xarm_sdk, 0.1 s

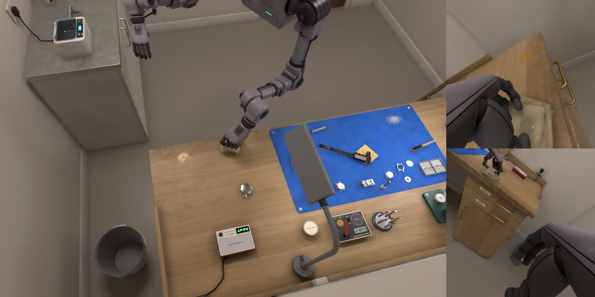R 470 -340 142, 0 0 -100, 54 84 0, 44, tips 15 17 124, 23 76 125, 5 77 125, -13 76 121, -34 77 109. L 465 267 27, 2 -1 -100, -99 13 -2, 22, tips 15 -21 108, 23 -71 110, 5 -44 74, -11 -40 66, -27 -38 60. Base. Camera 960 708 1178, -34 -34 -88, -74 67 2
right.set_servo_cartesian([470.4, -340.1, 141.5, -179.8, 0.0, 147.3])
right.set_gripper_position(390)
right.move_thumb(14.7, 17.3, 124.4)
right.move_index(23.1, 76.3, 125.3)
right.move_middle(5.0, 76.5, 125.2)
right.move_ring(-13.4, 76.5, 121.5)
right.move_little(-34.3, 77.0, 108.9)
left.set_servo_cartesian([464.6, 267.0, 26.6, -178.9, -0.3, -97.4])
left.set_gripper_position(193)
left.move_thumb(15.4, -20.8, 108.0)
left.move_index(23.1, -71.3, 109.7)
left.move_middle(5.0, -43.9, 74.1)
left.move_ring(-11.3, -39.9, 65.9)
left.move_little(-27.0, -37.6, 59.5)
base.move(0.0, 0.0, 0.0)

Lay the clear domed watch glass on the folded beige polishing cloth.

right.set_servo_cartesian([470.3, -340.2, 141.6, -179.8, 0.0, 147.3])
right.set_gripper_position(387)
right.move_thumb(14.8, 17.7, 124.4)
right.move_index(23.4, 76.3, 125.2)
right.move_ring(-13.5, 76.1, 121.4)
right.move_little(-34.7, 77.0, 108.9)
left.set_servo_cartesian([464.7, 267.0, 40.3, -178.9, -0.4, -97.4])
left.set_gripper_position(190)
left.move_thumb(15.5, -20.9, 108.7)
left.move_index(23.4, -71.4, 109.7)
left.move_middle(5.0, -43.9, 74.2)
left.move_ring(-11.5, -39.8, 65.6)
left.move_little(-27.3, -37.6, 59.3)
